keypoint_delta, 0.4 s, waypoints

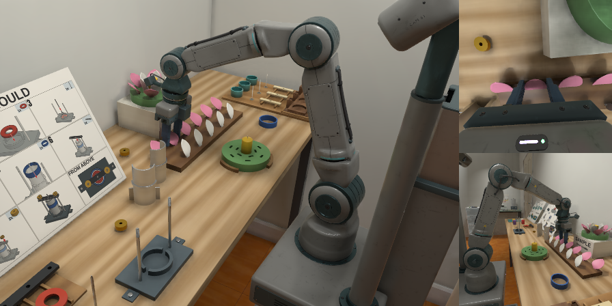R -124 614 1062, -8 100 4, 45 0 89, 45. Camera 649, 3 52 85, 100 -6 0

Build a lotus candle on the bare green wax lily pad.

R500494500502500504498500496
